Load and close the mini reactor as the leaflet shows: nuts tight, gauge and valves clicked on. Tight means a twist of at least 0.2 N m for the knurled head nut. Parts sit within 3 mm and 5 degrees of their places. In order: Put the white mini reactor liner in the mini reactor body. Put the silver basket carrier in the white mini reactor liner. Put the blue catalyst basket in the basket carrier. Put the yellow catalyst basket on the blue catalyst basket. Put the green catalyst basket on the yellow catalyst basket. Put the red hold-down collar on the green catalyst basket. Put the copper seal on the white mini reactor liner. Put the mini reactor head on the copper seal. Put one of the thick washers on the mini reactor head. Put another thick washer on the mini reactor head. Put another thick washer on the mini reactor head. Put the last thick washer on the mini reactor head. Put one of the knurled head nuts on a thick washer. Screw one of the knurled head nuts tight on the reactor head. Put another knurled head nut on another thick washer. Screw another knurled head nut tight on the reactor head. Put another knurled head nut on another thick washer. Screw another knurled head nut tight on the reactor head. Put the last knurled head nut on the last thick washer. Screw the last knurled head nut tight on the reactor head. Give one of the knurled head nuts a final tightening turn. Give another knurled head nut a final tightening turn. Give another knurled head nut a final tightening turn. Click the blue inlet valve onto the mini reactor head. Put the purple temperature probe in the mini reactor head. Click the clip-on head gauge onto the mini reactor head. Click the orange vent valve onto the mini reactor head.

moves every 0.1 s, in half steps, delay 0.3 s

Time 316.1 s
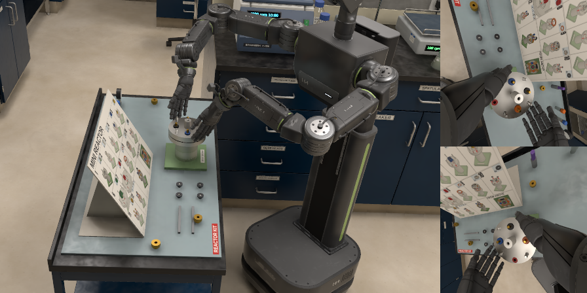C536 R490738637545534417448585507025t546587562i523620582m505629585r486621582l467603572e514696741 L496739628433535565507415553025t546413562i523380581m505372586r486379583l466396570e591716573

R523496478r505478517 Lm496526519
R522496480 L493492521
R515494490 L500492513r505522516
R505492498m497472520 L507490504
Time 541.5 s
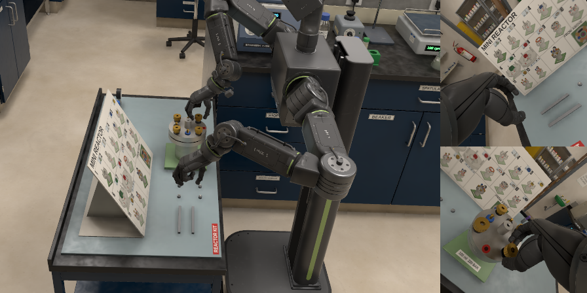C536 R500749640501600501402501478031t512517605i520561605m506561605r492534554l482532548e509655700 L497740538500600500600500505033t512483604i520438606m505438605r492466555l482467550e588702507

R498496502494408501500
R498494498494438503500e513470495
R500496498496456500500
R504498500498462500500e510442447
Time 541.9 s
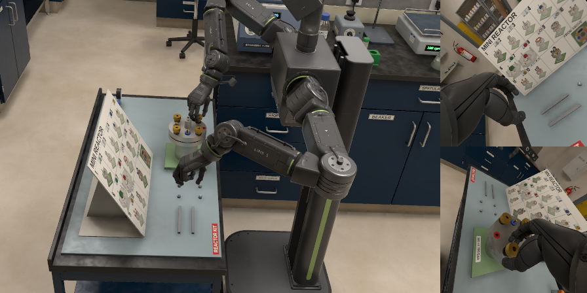C536 R501749640501600503446503416031t512517605i520561605m506561605r492534555l482532550e512662721 L497740538500600500600500505033t512483604i520438606m505438605r492466555l482467550e588702507

R502498500498466500500e505454453
R500498500498468502500e493522513
R496498500498468502500
R498500504500458500500e482616578
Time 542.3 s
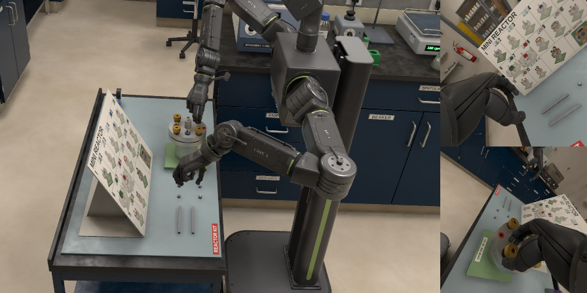C536 R500749640500600501475501403031t512517605i520561605m506561605r492534555l482532550e514656718 L497740538500600500600500505033t512483604i520438606m505438605r492466555l482467550e588702507

R501500508502428500500t500501500
R503500506502396500500i500496500m500497500
R505498506500370498500i500495500m500495500
R504496504498368496500i500494500e460588466
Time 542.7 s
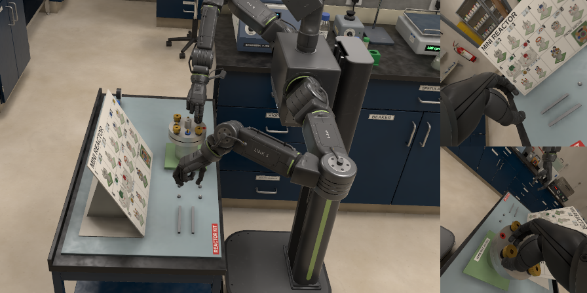C536 R500749639499600500493500400032t512517605i520561605m506561605r492534555l482532550e513662722 L497740538500600500600500505033t512483604i520438606m505438605r492466555l482467550e588702507

R506496501496402496500i500494500m500495500
Ri500494500m500495500
Ri500499500m500495500
Rm500495500
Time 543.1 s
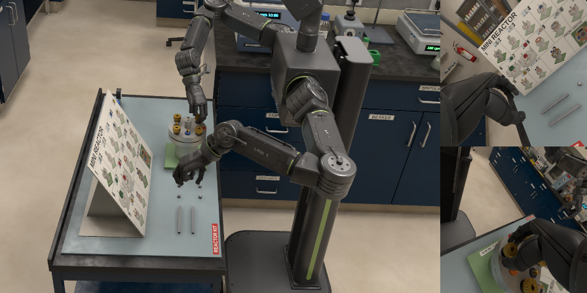C536 R500749640499600502552502414027t513517605i520556606m506557605r492534555l482532550e508683725 L497740538500600500600500505033t512483604i520438606m505438605r492466555l482467550e588702507

Rt500507499i500496499m499498499
Rt501512498i499493498m499496498r500500498l500500498
Rt501516496i499491497m499494496l501500498
Rt501512497i499493498m500494497r500500497l501500498
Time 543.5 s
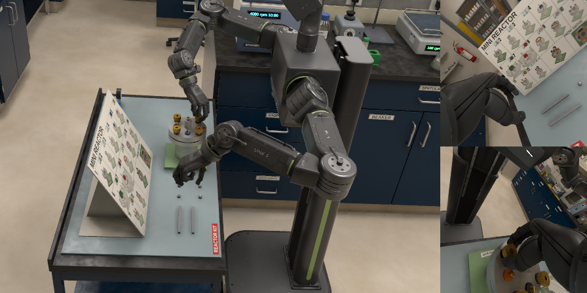C536 R500748640500600500570500429023t512517605i520554606m506553606r492534555l482532550e506685722 L497740538500600500600500505033t512483604i520438606m505438605r492466555l482467550e588702507

R502498502500528502500l501500498
R500500502500570502500m500495498r500500498e524470536
R500500502500606502500r500500498l500500498
R500500502498624500500e540410532
R500498502496622500500t503514496i498491497m500493497r500500498l500500498
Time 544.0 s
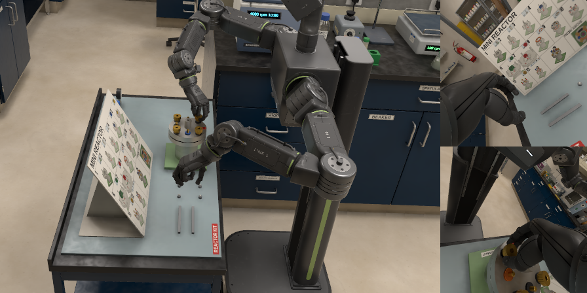C536 R500749640500600500569500427020t512520604i520552605m505552605r492534552l483532547e506685722 L497740538500600500600500505033t512483604i520438606m505438605r492466555l482467550e588702507

R502498502496606500500t503515496i498490497m500492497r500500498l500501498e529372467
R506498503496586498500t503516496r500500498e519420476
R506498503496574498500i498489496r500501498e507498511
R506500503498578498500l500501499
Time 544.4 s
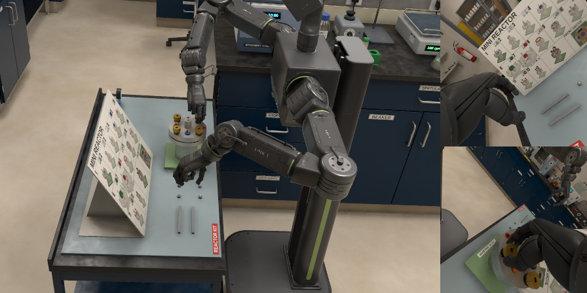C536 R500749640499600502514502401019t511521604i521552605m505553605r492534550l482533545e511673727 L497740538500600500600500505033t512483604i520438606m505438605r492466555l482467550e588702507

R502498504498600500500
R500498504498624502500t507516496i498491497r500501499
R500498504496640504500e455554453
R500498502496646504500t508515496i497489496m500490496l500501500e447504401
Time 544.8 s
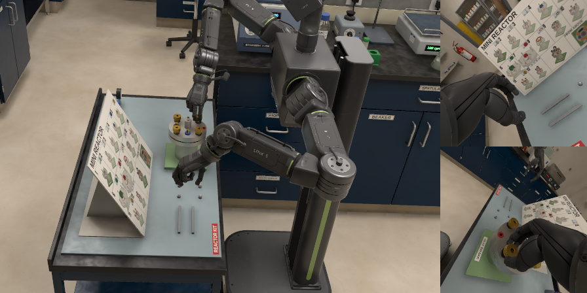C536 R500749640501600502469502405019t509521604i521551605m505553605r492534548l482534544e513667726 L497740538500600500600500505033t512483604i520438606m505438605r492466555l482467550e588702507

R502498502496646504500e454448352
R504498502498646502500e472410318
R504498502500646504500e493398308
R504498504502646504500e516404313
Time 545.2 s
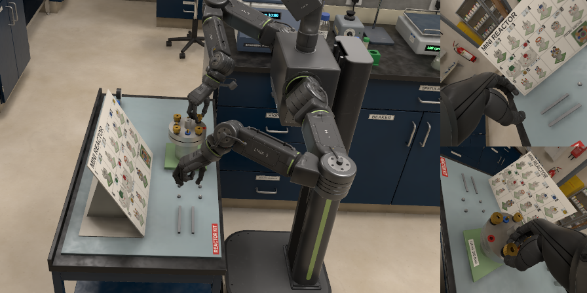C536 R500749640501600501415502447019t511522604i520553606m505554605r492535547l482535543e507676722 L497740538500600500600500505033t512483604i520438606m505438605r492466555l482467550e588702507

R504498504504646502500e535414325
R504498504502648502500e535444357
R504498504502648500500e528472390
R504498502502634500500t501510497i499492497m500495498r500501500e525484415
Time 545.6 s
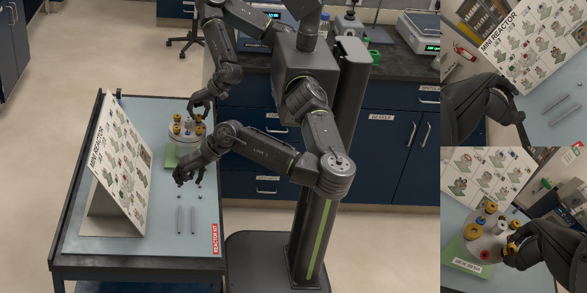C536 R499749640501600499403501524019t513522604i520553606m506553605r492535547l482535543e504662694 L497740538500600500600500505033t512483604i520438606m505438605r492466555l482467550e588702507

R504498500502594500500t500503500i500498500m500499500r500501500
Rt499500500i500501500m500501500r500499500
Rt501500500i500502500m500502500r500499500
Rt501499500i499502500m500502500
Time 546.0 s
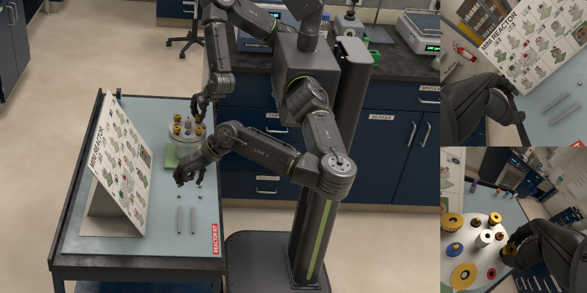C536 R499749641499600500449500586019t514521604i520553605m506552605r492535547l482535543e509654675 L497740538500600500600500505033t512483604i520438606m505438605r492466555l482467550e588702507

Rt501498500i500503500m500502500
Rt500496500i500507500m500506500r500500502l500500501
Rt500497500i500505500m500505500r500498503l500500503
Rt500499500r500499505l500499503
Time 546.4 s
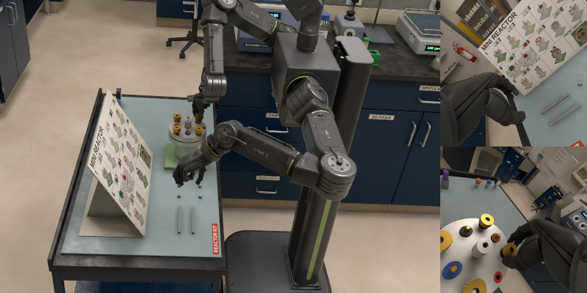C536 R500749640499600500469499595024t513519604i520555606m506556605r492535547l482535543e511653671 L497740538500600500600500505033t512483604i520438606m505438605r492466555l482467550e588702507

Rt500501500r500500503l501498505
R502498504500488500500r500500504
R502498504500448500500r500500503e487508530
R502498502500406500500l500500501
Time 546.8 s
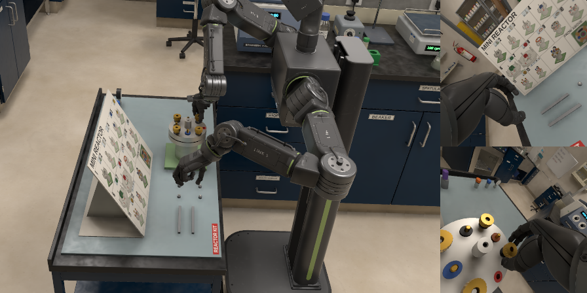C536 R500749640500600501469499595032t513516604i520561606m506561605r492533551l482535546e511654671 L497740538500600500600500505033t512483604i520438606m505438605r492466555l482467550e588702507

R502500500498374500500l500500501e501484548
R502500500498362500500
R504498500500358500500e508478572
R506498499500356500500r500500501e492506610
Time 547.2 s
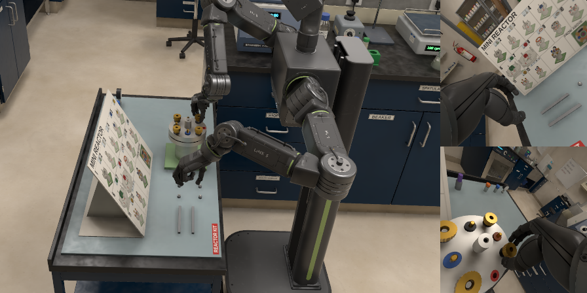C536 R500749640500600501449499586031t513517604i520561606m506561605r492534555l482533549e510654674 L497740538500600500600500505033t512483604i520438606m505438605r492466555l482467550e588702507

R506498499500356500500e489524638
R506498501500356500500e495534653
R504498502500356502500e502554671
R504498504500356502500e513572674
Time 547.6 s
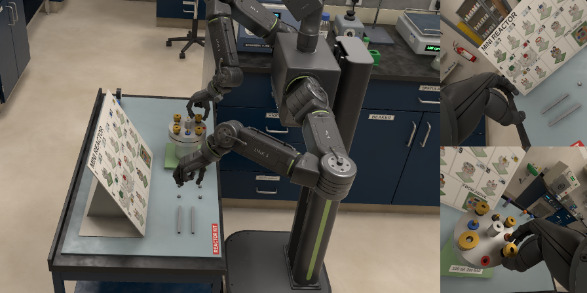C536 R499749640500600500403500526031t513517604i520561606m506561605r492534555l482533550e510651685 L497740538500600500600500505033t512483604i520438606m505438605r492466555l482467550e588702507

R502500504498356502500e521572655
R501500506498366500500e526544606
R498498504496396500500e520516554
R498496500494428501500
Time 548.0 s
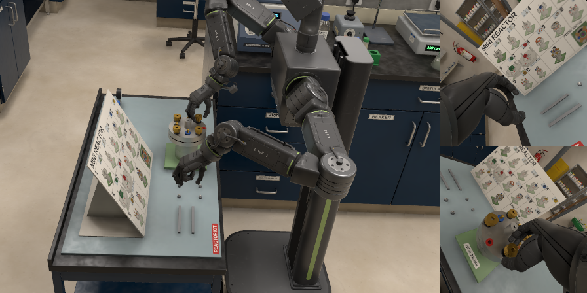C536 R500749640501600502414502449031t513517604i520561606m506561605r492534556l482533550e510658710 L497740538500600500600500505033t512483604i520438606m505438605r492466555l482467550e588702507

R500496498496450500500e508468485
R502498500498460500500
R502498500498464500500e511432434
R496498502498466502500e506460459
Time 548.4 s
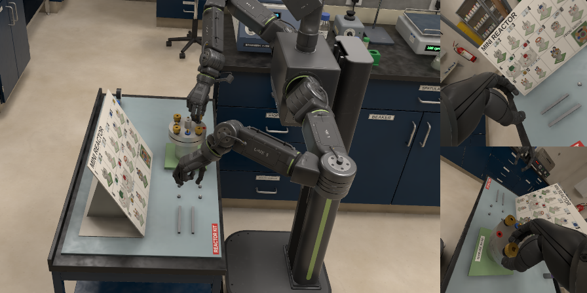C536 R500749640500600501461501408031t513517604i520561606m506561605r492534556l482533550e513662723 L497740538500600500600500505033t512483604i520438606m505438605r492466555l482467550e588702507

R496498500498466502500e495514507
R498498500500456502500
R502500504502426500500
R503500508502396498500t500503500i500495500m500496500e466662560
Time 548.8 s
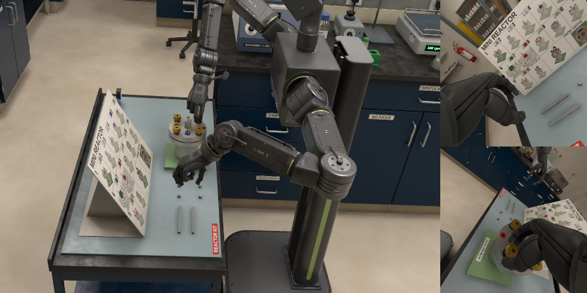C536 R501749640500600501482501402031t513517604i520561606m506561605r492534556l482533550e515654716 L497740538500600500600500505033t512483604i520438606m505438605r492466555l482467550e588702507

R503498508500372498500t500505500i500494500m500494500e464634516
R504496504496370496500i500493500e461594474
R506496501496404498500t500504500i500493500m500494500
R506496501496446498500t499501500i500498499m500500499
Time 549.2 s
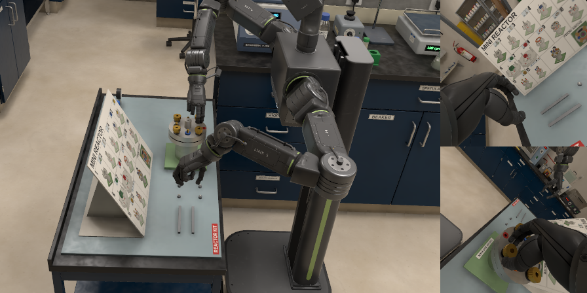C536 R500749640499600502516502401030t513518604i520560606m506560605r492534556l482533550e511671725 L497740538500600500600500505033t512483604i520438606m505438605r492466555l482467550e588702507

R504498504498478500500t500507498i500496498m499497498r500500499
Rt500514496i499495498m499495498r500500497l500500498
Rt500516496m500493498
R502498500t500512497m500494498r500500497l501500498
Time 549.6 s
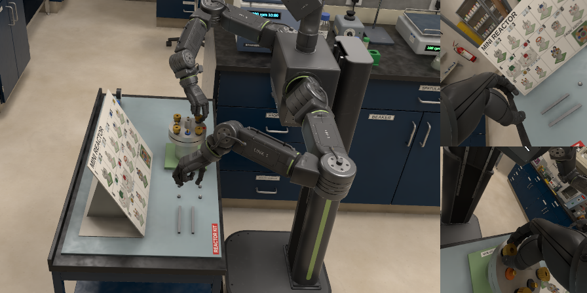C536 R500749640500600500567500426022t514520605i520554606m506555606r492534556l482533550e506683722 L497740538500600500600500505033t512483604i520438606m505438605r492466555l482467550e588702507

Rt500512497l501500498
Rt500513497r500500498
R502500500500528500500t500516495i499494498m500493497r500500498l500500498
R502500498500570500500t501517495m500492497r499500498l500500498e524468534
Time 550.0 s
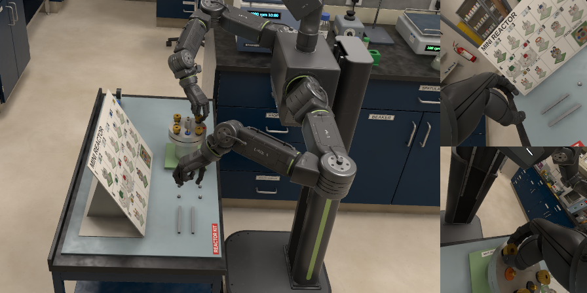C536 R500749640500600500569500428019t513522604i520553605m505555605r492534552l483533548e506683722 L497740538500600500600500505033t512483604i520438606m505438605r492466555l482467550e588702507

R502500496500606500500t501518494i499493498r499500498
R502498496500624502500t500515496i499495499m499493498r500500498l500500498
R502498496498618500500t500518494i499494498m499492497r500501498e535360468
R502498496496594500500l500501499e530342424
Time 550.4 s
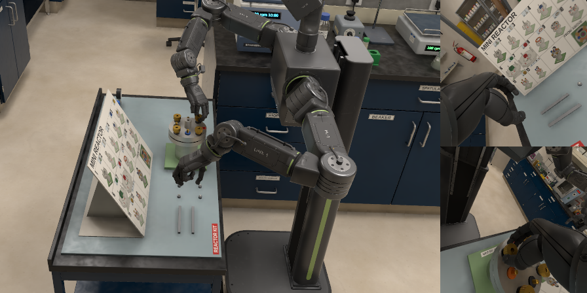C536 R500749640500600501553501415018t513522604i520552605m506554605r492534550l482533545e507682724 L497740538500600500600500505033t512483604i520438606m505438605r492466555l482467550e588702507

R508500497496568496500l500501499e524378425
R508498499498552496500i499495499r500501499e508486501
R504498500498546498500e496564555
R498498502498548502500
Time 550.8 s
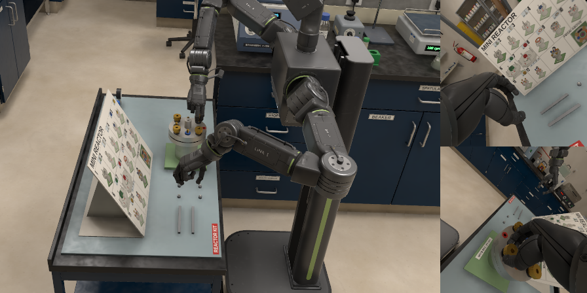C536 R500749640499600501495501400018t513522604i520551605m505553604r492534548l482534544e512663722 L497740538500600500600500505033t512483604i520438606m505438605r492466555l482467550e588702507

R496496502498552504500t505519495i500499500r500501500l500501500
R498498502500576502500
R496498500500604502500t503515496
R496498500498628502500t503515495i499495498m500490496e460560462
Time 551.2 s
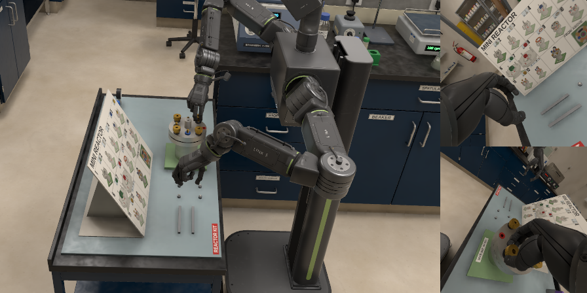C536 R501749640501600501470501405017t511523604i519550605m505555605r492535547l482534543e513664724 L497740538500600500600500505033t512483604i520438606m505438605r492466555l482467550e588702507

R496498500496642502500t503516495i499494498m500489496e450520411
R498498500496646502500e451466364
R500498502498646502500e465420327
R500498504500646504500e489394308
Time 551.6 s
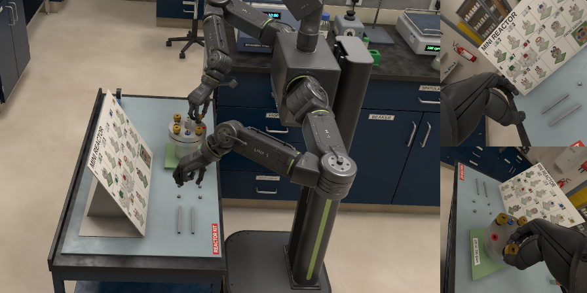C536 R500749639501600502424502435017t513524604i520552605m505556605r492536547l482535543e510676726 L497740538500600500600500505033t512483604i520438606m505438605r492466555l482467550e588702507

R503498506502646504500e513394307
R503498506504646504500e533406321
R505498508504646502500e536436351
R505498506502646502500e530466384
